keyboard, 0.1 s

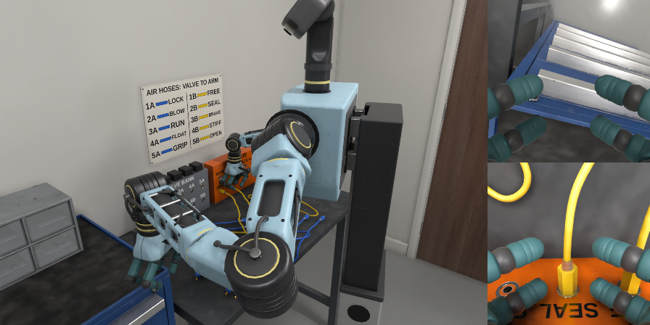R -54 681 1388, -3 100 2, -65 0 -76, 32, tips 19 -24 109, 19 24 109, -19 24 109, -19 -25 109. L -195 519 606, 0 100 0, -37 0 -93, 34, tips 19 25 110, 19 -25 109, -19 -25 109, -19 25 110. Base. Camera 1549, -1 37 93, 100 2 0

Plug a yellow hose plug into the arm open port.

R> d11 r10 e1 z2
